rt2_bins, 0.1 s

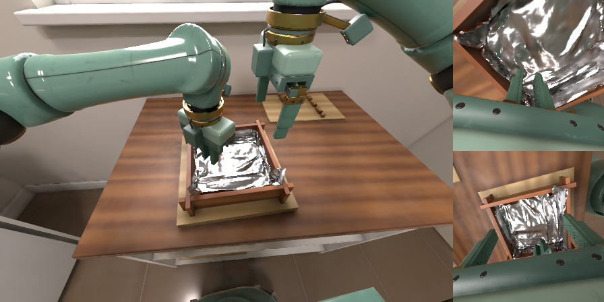R 482 -142 192, 0 0 -100, -100 3 0, 110. L 479 -13 80, 0 0 -100, -75 -66 0, 18. Base. Head -10 50. Camera 247 -13 374, 63 -11 -77, -17 -99 0

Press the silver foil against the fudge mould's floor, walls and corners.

0 128 128 128 128 128 128 0 131 128 128 128 127 143 214 128 128 128 128 128
